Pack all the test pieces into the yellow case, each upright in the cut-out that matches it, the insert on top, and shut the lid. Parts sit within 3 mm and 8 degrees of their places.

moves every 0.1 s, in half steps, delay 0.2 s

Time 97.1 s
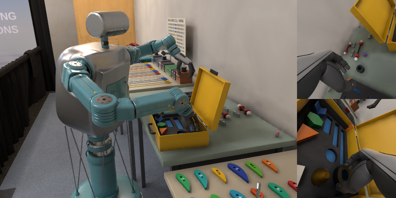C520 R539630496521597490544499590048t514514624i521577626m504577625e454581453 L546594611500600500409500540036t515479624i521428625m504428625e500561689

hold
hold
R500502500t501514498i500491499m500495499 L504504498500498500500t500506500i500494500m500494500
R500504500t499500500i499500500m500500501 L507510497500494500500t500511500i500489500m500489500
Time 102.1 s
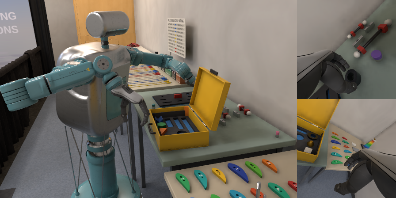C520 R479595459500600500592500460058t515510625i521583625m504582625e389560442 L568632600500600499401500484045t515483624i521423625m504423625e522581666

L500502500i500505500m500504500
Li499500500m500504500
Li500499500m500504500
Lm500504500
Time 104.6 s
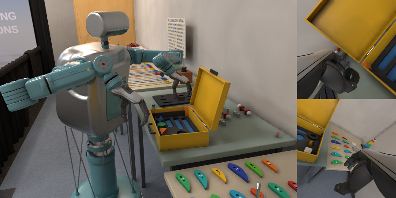C520 R479595459500600500591500460058t515510625i521583625m504582625e389560442 L535611568501600504400501505036t514481624i521430626m504431625e537568635

L461510399501508502500e488492392
L473512397500512500500e481504402
L484514394502516499500e477506412
L497516393503520501500e472504421
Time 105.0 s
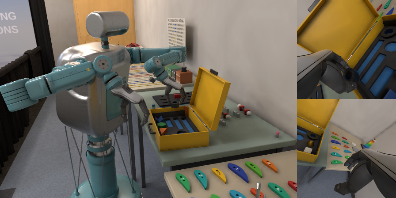C520 R479595458500600500591500460058t515510625i521583625m504582625e389561442 L525613547501600505401501510036t514481624i521430626m504431625e537562610

L509518395503524501500e473504433
R500500500 L519520404502524499500e475506443
L523524415502522499500e477510453
L524526432502520499500e481520465
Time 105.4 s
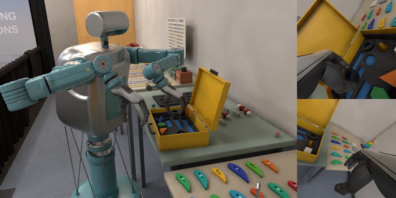C520 R479595458500600500591500460058t515510625i521583625m504582625e389560442 L523616525502600508403500524036t514481624i521430626m504431625e531562592

L519528451500516500500e486534477
L514526471499510498500e491538489
L509520485e494532496
L505514496e498522501
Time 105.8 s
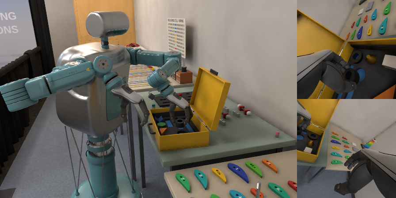C520 R479595458500600500592500460058t515510625i521583625m504582625e389561442 L527622510503599510407499537036t514481624i521430626m504431625e526566584

hold
hold
hold
L502508499
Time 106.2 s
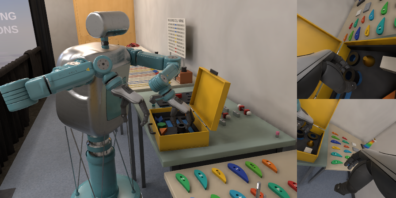C520 R479595458500600500592500460058t515510625i521583625m504582625e389561442 L528625508504599509408500538036t514481624i521430626m504431625e525571583

L502518499499502498500e496520502
L502518499e496526502
L502510499e496522502
L498506496
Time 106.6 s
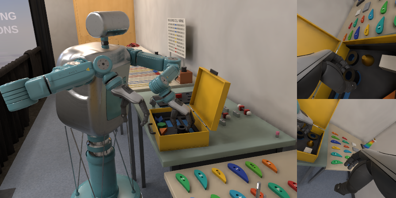C520 R479595458500600500592500460058t515510625i521583625m504582625e389560442 L529627508505599509408501539036t514481624i521430626m504431625e525573583

L498502494
L500502496498500501500
L504502498494500502500
L499504503491500504500
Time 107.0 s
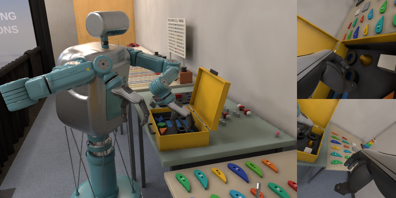C520 R479595458500600500592500460058t515510625i521583625m504582625e389560442 L529629507505599509408501539036t514481624i521430626m504431625e524576583

L495504504491500504500
L497504503491500504500
L501504502491500504500
L503506503
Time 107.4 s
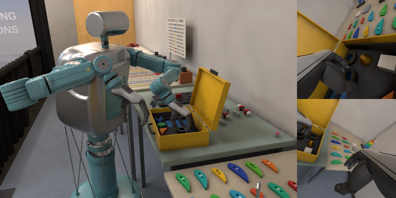C520 R479595458500600500592500460058t515510625i521583625m504582625e389560442 L529630507503600503408501539036t514481624i521430625m504431625e526578586

L503504503
L502502504
L501500502
hold
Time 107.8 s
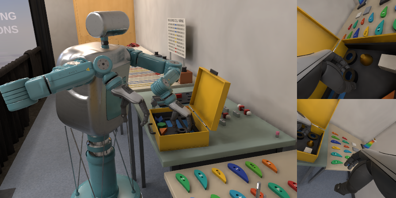C520 R479595458500600500592500460058t515510625i521583625m504582625e389560442 L529631508501600500408501539036t514481624i521430625m504431625e527579588

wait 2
L500500500t502489499i500507499m500504499
L500502500t500501500i500501500m500501500
Li500499500m500499500
Lt500501500i500499500m500498500
L498500501t500502500i500498500m500498500
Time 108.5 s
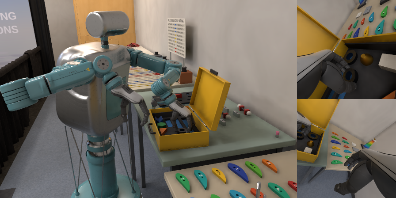C520 R479595458500600500592500460058t515510625i521583625m504582625e389560442 L529631508501600500408501539038t514483624i521429626m504430626e527579588

Lt500503500i500497500m500497500
L500494500t500505500i500496500m500497500
L500488500t500503500
L500476500t501500500i500497500m500496500
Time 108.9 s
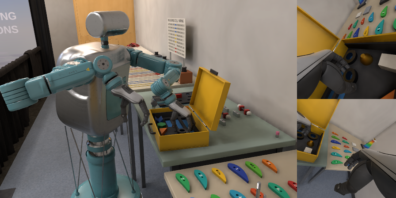C520 R479595458500600500592500460058t515510625i521583625m504582625e389560442 L529631508501600500408501539043t514485624i521426626m504427626e527579588

L500466500t501497500
L498456501
L497450503
L499452503e506470500
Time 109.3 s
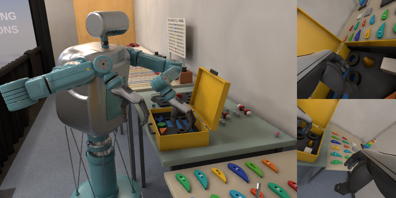C520 R479595458500600500592500460058t515510625i521583625m504582625e389560442 L529626508501600500408501539048t514486624i521423626m504424626e527577588

L498460501t501499500
L497472499
L498482501
hold
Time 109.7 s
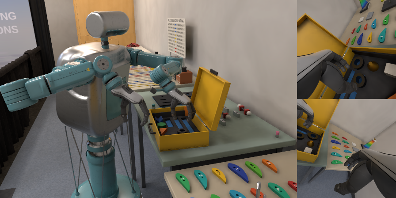C520 R479595459500600500592500460058t515510625i521583625m504582625e389560442 L528616508501600500408501539047t515484624i521423626m504423626e528572588

hold
hold
L499502503499502503500t500494500i500507500m500506500
L497502510497504503500t500489500i500513500m500512500
L494502526497504503500t500488500i500513500m500513500
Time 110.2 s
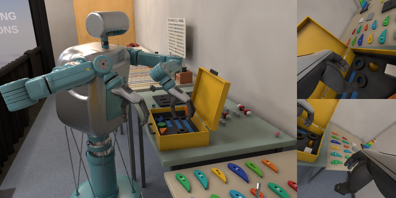C520 R479595458500600500592500460058t515510625i521583625m504582625e389560442 L528614509501600500408501539046t515484624i521423626m504423626e528571588

L490502543497504503500t500490500i500507500m500506500
L486502562496500502500t500496500i500503500m500504500
L484502578496494500500t500500499i500502499m500502499
L484500593497488499500t500496499i500505499m501504499e521502567
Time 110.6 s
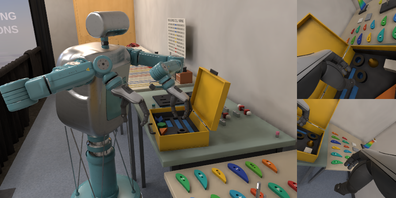C520 R479595458500600500592500460058t515510625i521583625m504582625e389560442 L527615512499600498409500541023t515473625i521435626m504435626e531572594

L489498604499484498500t500499500i500501500m500501500
L501498608501484497500i500499500e517486579
L513500609502484499500m500499500e514474587
L525500609500482500500e508480598
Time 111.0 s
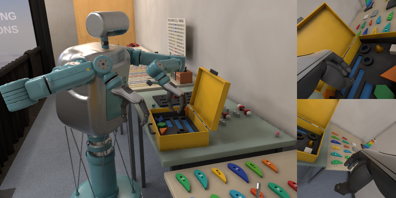C520 R479595458500600500592500460058t515510625i521583625m504582625e389560442 L524615532501600494406502535015t515469624i521439625m504438625e535573608

L536502604501482502500e500492606
L549504599501484502500e490496612
L558506595499484503500e481496616
L567506589499484503500e473494613
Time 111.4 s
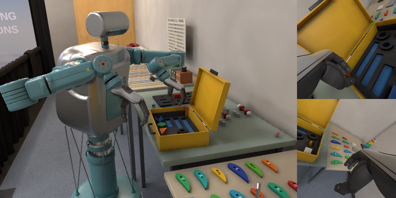C520 R479595458500600500592500460058t515510625i521583625m504582625e389560442 L529615555502600494403503523017t515470624i521437625m504437625e537570629

L573508582497484503500e465498603
L581508575497484503500e461502590
L585510571498482505500
L592510561495480504500
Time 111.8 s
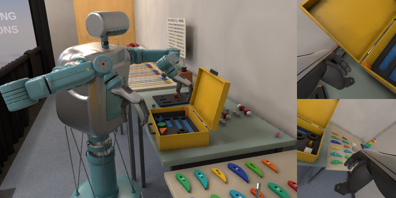C520 R479595458500600500592500460058t515510625i521583625m504582625e389560442 L543616574500600492401501512017t515470624i521437625m504437625e532569653

L597512551493478505500
L603512540493476505500
L604514526493474505500
L602514506493472503500
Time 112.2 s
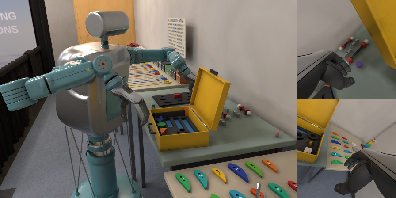C520 R479595458500600500592500460058t515510625i521583625m504582625e389560442 L562618587497599489400497498018t515470624i521437625m504437625e525570664

L595512485492474501500e529506449
L576510464492478501500e531504440
L554508447492486501500
L528508432494494502500
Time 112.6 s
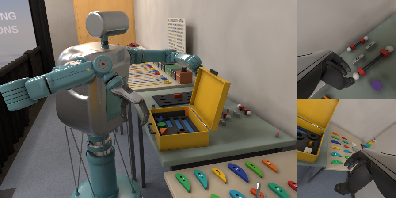C520 R479595459500600500591500460058t515510625i521583625m504582625e389560442 L583621589496598483403493479018t515470624i521437625m504437625e529571659

L508510425496500502500
L497518434496504500500
L493524451497504499500
L493522473
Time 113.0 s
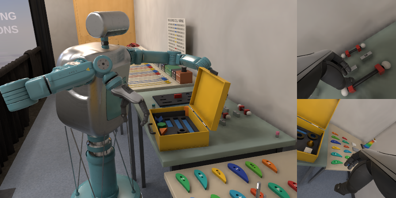C520 R479595459500600500592500460058t515510625i521583625m504582625e389560442 L591623578495598479404489473018t515470624i521437625m504437625e534573645

L497516488500502500500
L498510496
L500504500
hold
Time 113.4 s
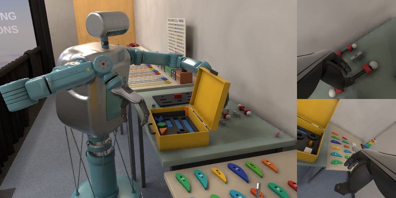C520 R479595458500600500592500460058t515510625i521583625m504582625e389561442 L590627569495597478404489476018t515470624i521437625m504437625e535576640

hold
L497510499499500498500
L497520499
L497528499
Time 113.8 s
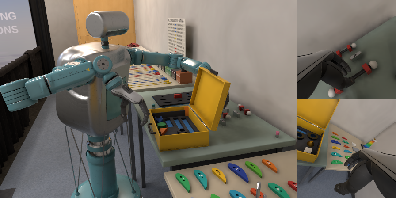C520 R479595458500600500592500460058t515510625i521583625m504582625e389560442 L590628569495597478404489476018t515470624i521437625m504437625e535576640

L500526500
L500522500e499502498
L500514500
L500506500
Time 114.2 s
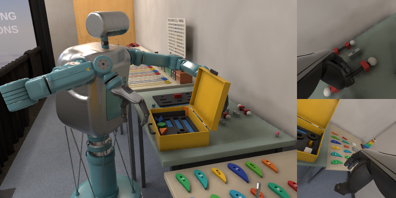C520 R479595458500600500592500460058t515510625i521583625m504582625e389561442 L589634569495597477403490476018t515470624i521437625m504437625e534578640

hold
hold
Lt500497500i500503500m500502500
Lt500495500i500505500m500504500
Lt500495500m500504500
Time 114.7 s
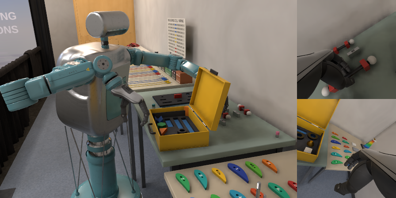C520 R479595458500600500592500460058t515510625i521583625m504582625e389560442 L589635569495597477403490476017t515470624i521437625m504438625e534578640

Lt500495500i500505500m500505500
Lt500501500i499500500m500505500
Lt500498499i500502499m500500499
Lt501490497i499506498m500501499
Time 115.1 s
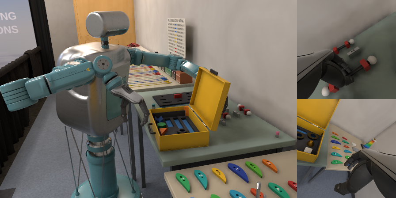C520 R479595458500600500592500460058t515510625i521583625m504582625e389560442 L589635569495597477403490476009t515466625i521442626m504442625e534578640

Lt501482494i499511496m500503498
Lt502478492i499514495m500506497
Lt502480492
Lm501507497
hold
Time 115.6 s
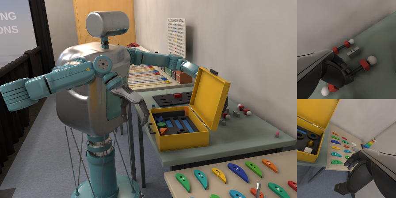C520 R479595458500600500592500460058t515510625i521583625m504582625e389560442 L589635569495597477403490476007t515464624i521442625m504442625e534578640

Li499514494
hold
L500496500
L501488502
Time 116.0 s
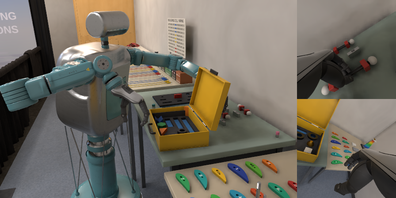C520 R479595458500600500592500460058t515510625i521583625m504582625e389560442 L589635569495597477403490476006t515464624i521443625m505442625e534578640

L501478508500498500500
L498470522
L493466542497498499500
L485468564497496499500
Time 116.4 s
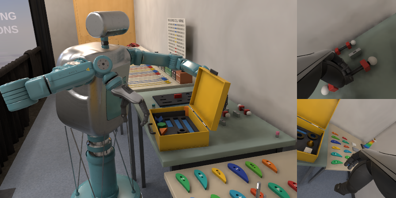C520 R479595458500600500592500460058t515510625i521583625m504582625e389560442 L589632570495597477404490475006t515464624i521443625m505442625e534577640

L472476574
L460482575500502500500
L445486561500506500500
L429488538500508500500e469482560
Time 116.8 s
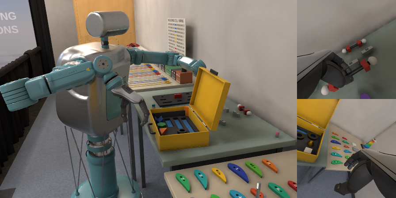C520 R479595459500600500592500460058t515510625i521583625m504582625e389560442 L585626584497597476404490474006t515464624i521443625m505442625e531575653

L415494513
L408500497500496500500
L413506488502490499500
L425510486503490501500
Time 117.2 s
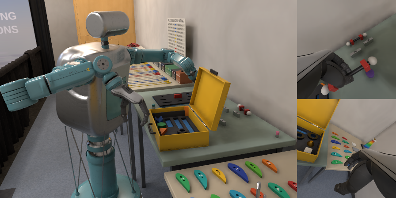C520 R479595458500600500592500460058t515510625i521583625m504582625e389560442 L569624591497597476403491477006t515464624i521443625m505442625e524572666

L442518489503496501500
L461528494503504501500
L480530498503506501500
L490524497
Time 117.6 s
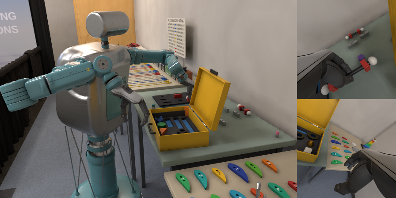C520 R479595458500600500592500460058t515510625i521583625m504582625e389560442 L555627588499597477404492472006t515464624i521443625m505442625e524574666

L497516497
hold
hold
Lt504480493
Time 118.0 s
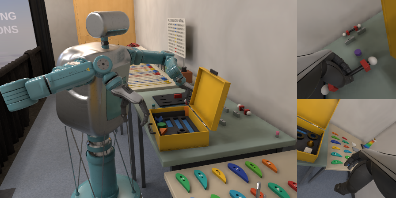C520 R479595458500600500592500460058t515510625i521583625m504582625e389560442 L553631588498598478404492474006t515464624i521443625m505442625e524576665

hold
L500502500498500501500
L498510501497498503500
L498518501496496506500
L500518500498496505500
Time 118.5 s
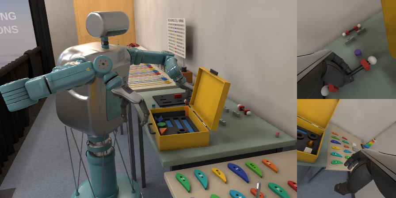C520 R479595458500600500592500460058t515510625i521583625m504582625e389560442 L553632588497597477404492474006t516464624i521443625m505443625e524577665

L500510500
hold
hold
hold
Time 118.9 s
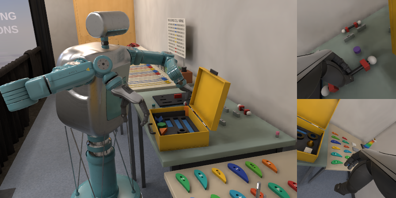C520 R479595459500600500592500460058t515510625i521583625m504582625e389560442 L553635588495597476405488472006t516464624i521443625m505443625e523578665

L500502500t502485495i500510496m500505498
L500504500t501495499i500504499m500502500
Lt500501500i500499500m500499500
Lt500501500i499498500m500498500
L497502499t500501500i500498500m500498500
L497498499t500502500i500498500m500497500
L497498499t500505500i500495500m500493500
